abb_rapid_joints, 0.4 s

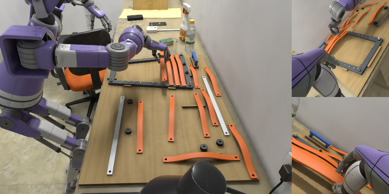R joints 113 6 -90 81 32 -83 87, 636 73 881, 21 -3 -98, 97 -12 21, 19, tips 16 28 124, 24 63 125, 6 62 125, -10 36 63. L joints 99 125 -62 135 122 -53 -28, 304 357 986, 0 0 -100, -82 57 0, 96, tips 15 12 123, 21 -106 124, 4 -106 125, -13 -107 122. Torso joints 349. Base. Camera 390 -1019 1479, 10 79 -61, 99 -15 -3
T_ROB_R: MoveAbsJ [113.2,5.8,-89.9,80.6,32.3,-82.7,86.7], vmax, fine, tool0;
T_ROB_R: g_MoveTo 19.4;
T_ROB_R: Set_thumb [15.7,28.0,124.1];
T_ROB_R: Set_index [23.6,62.9,125.0];
T_ROB_R: Set_middle [5.8,62.0,125.2];
T_ROB_R: Set_ring [-9.8,36.1,63.4];
T_ROB_L: MoveAbsJ [99.5,125.4,-62.0,134.8,122.0,-53.5,-28.1], vmax, fine, tool0;
T_ROB_L: g_MoveTo 96.0;
T_ROB_L: Set_thumb [15.1,12.0,123.1];
T_ROB_L: Set_index [21.1,-105.7,124.2];
T_ROB_L: Set_middle [4.0,-106.2,125.3];
T_ROB_L: Set_ring [-12.5,-106.9,121.5];
Set_torso [348.6];
Set_base [0.0,0.0,0.0];

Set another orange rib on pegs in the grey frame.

T_ROB_R: MoveAbsJ [110.1,-2.7,-92.9,69.6,28.3,-78.5,88.6], vmax, fine, tool0;
T_ROB_R: g_MoveTo 4.9;
T_ROB_R: Set_thumb [16.2,38.7,121.3];
T_ROB_R: Set_index [23.2,59.3,124.3];
T_ROB_R: Set_middle [5.5,55.2,122.6];
T_ROB_R: Set_ring [-9.9,36.4,63.7];
T_ROB_L: MoveAbsJ [99.6,125.4,-61.9,134.8,122.2,-53.6,-28.2], vmax, fine, tool0;
Set_torso [347.6];
